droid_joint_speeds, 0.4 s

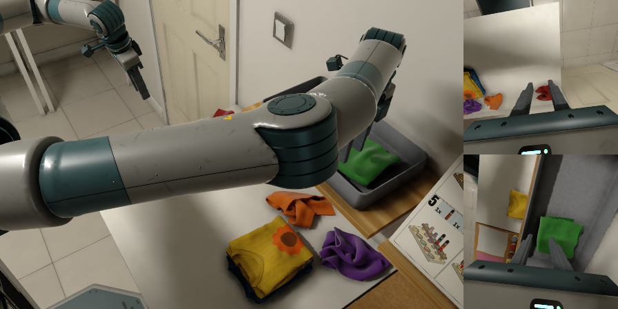R joints 104 34 -114 66 -73 81 -69, 748 -323 452, 0 0 -100, 99 14 0, 44. L joints 54 56 -61 135 63 -98 70, 484 273 343, 21 0 -98, 0 100 0, 40. Torso joints 943. Base. Camera 176 -716 1115, 37 58 -73, 84 -54 0

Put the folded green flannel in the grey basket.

[-0.10, 0.01, 0.00, 0.00, -0.04, -0.10, 0.03, 0.65, 0.00, 0.00, 0.00, 0.00, 0.00, 0.00, 0.00, 0.68, 0.000, 0.000, 0.000, 0.000]
